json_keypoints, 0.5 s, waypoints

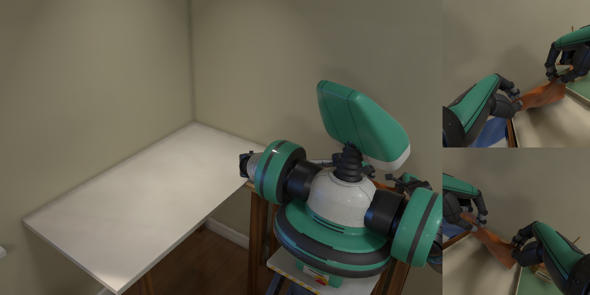R 554 -51 130, 31 32 -90, 93 12 36, 0, tips 15 41 122, 24 56 124, 6 56 124, -10 43 56, -22 41 51. L 553 66 129, 32 -31 -90, -93 9 -36, 0, tips 17 -42 123, 23 -57 125, 6 -57 124, -10 -43 56, -22 -42 51. Base. Camera -850 -263 1072, 67 53 -51, 62 -79 0
{"right": {"points": [517.5, -89.1, 237.1, 545.2, -51.9, 126.0, 563.7, -49.5, 133.2], "thumb": [15.1, 41.4, 122.3], "index": [23.6, 56.4, 124.3], "middle": [5.6, 55.9, 124.2], "ring": [-10.1, 43.1, 55.9], "little": [-22.4, 41.5, 50.9]}, "left": {"points": [514.9, 103.0, 236.6, 543.8, 66.9, 125.4, 562.4, 65.1, 132.7], "thumb": [16.9, -41.8, 122.6], "index": [23.1, -56.8, 124.8], "middle": [5.9, -56.9, 124.3], "ring": [-10.1, -42.7, 55.6], "little": [-21.9, -41.7, 50.9]}, "base": [0.0, 0.0, 0.000]}

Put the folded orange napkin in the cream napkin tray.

{"right": {"points": [463.4, -87.7, 190.9, 480.6, -53.1, 76.9, 499.7, -50.4, 82.3], "thumb": [16.5, 51.1, 118.5], "index": [22.5, 51.2, 122.4], "middle": [6.1, 51.4, 122.1], "ring": [-10.2, 43.3, 55.8], "little": [-21.4, 41.5, 51.5]}, "left": {"points": [460.8, 101.9, 189.9, 478.8, 66.2, 76.3, 497.9, 63.9, 81.8], "thumb": [16.8, -51.7, 118.6], "index": [22.1, -50.9, 122.6], "middle": [6.2, -51.7, 121.8], "ring": [-10.3, -42.9, 55.3], "little": [-21.3, -41.3, 51.1]}}
